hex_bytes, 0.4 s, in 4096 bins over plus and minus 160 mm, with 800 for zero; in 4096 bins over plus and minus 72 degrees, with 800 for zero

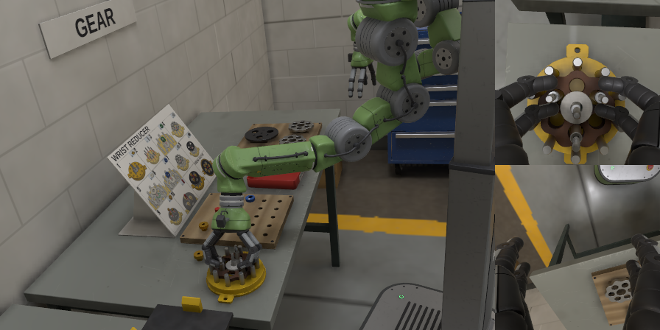R 366 616 1801, 0 100 0, -56 0 -83, 126, tips 18 -74 147, 18 74 147, -18 74 147, -18 -74 147. L -142 735 941, -13 88 -45, -96 0 27, 43, tips 19 29 130, 18 -30 131, -18 -30 131, -18 30 131. Base. Camera 761, -6 44 90, 99 14 0

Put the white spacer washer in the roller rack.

800800800800800800000800800800800800800800800800800800800800800800800800800C4D8007B48008008488018008448008007BC800800800800
